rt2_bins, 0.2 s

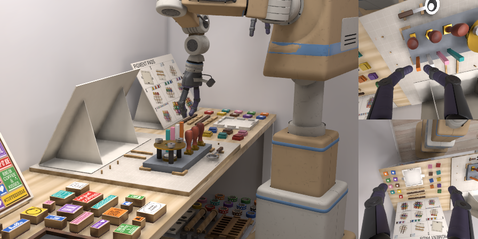R 287 -196 401, 0 0 -100, 0 100 0, 126, tips 0 -74 146, 0 74 147. L 341 235 147, 12 2 -99, 2 100 3, 22, tips 0 19 146, 0 -19 147. Base. Camera -598 1701 540, 54 -81 -23, -83 -56 1

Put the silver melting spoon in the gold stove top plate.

0 128 128 128 128 128 128 0 128 128 128 128 128 128 104 126 127 132 136 57 211 128 128 128 128 128 128 128 128 128
